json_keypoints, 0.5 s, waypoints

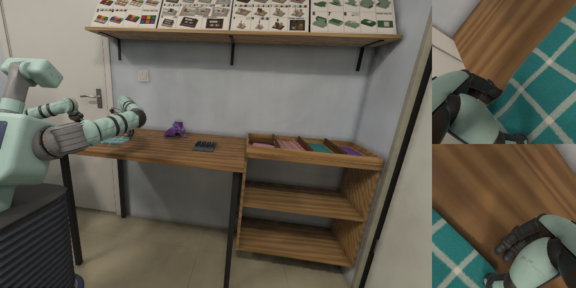R 694 -135 827, -36 -1 -93, 93 1 -36, 24, tips 12 21 104, 18 58 105, 3 58 105. L 640 119 816, -13 0 -99, -99 1 13, 37, tips 13 -15 104, 18 -64 105, 3 -64 105. Base. Camera -497 -849 1158, 95 13 -27, 15 -99 6
{"right": {"points": [736.9, -134.2, 938.8, 673.4, -135.3, 834.6, 714.9, -134.7, 818.8], "thumb": [12.1, 20.9, 104.0], "index": [18.1, 57.8, 105.4], "middle": [3.2, 58.0, 105.0]}, "left": {"points": [655.4, 119.1, 935.1, 611.9, 119.2, 819.7, 668.4, 118.5, 812.5], "thumb": [12.6, -14.5, 104.1], "index": [17.7, -64.1, 105.2], "middle": [3.2, -64.1, 105.1]}, "base": [0.0, 0.0, 0.000]}

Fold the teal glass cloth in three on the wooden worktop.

{"right": {"points": [735.7, -133.8, 940.6, 676.3, -134.8, 833.9, 719.8, -134.1, 819.5], "thumb": [12.6, 20.3, 104.0], "index": [18.1, 57.9, 105.4], "middle": [3.3, 57.2, 104.9]}, "left": {"points": [644.8, 118.3, 933.8, 605.4, 118.9, 816.3, 667.0, 117.7, 811.9], "thumb": [12.6, -12.6, 104.1], "index": [17.8, -67.5, 105.2], "middle": [3.2, -66.2, 105.1]}, "base": [0.2, 0.0, 0.000]}
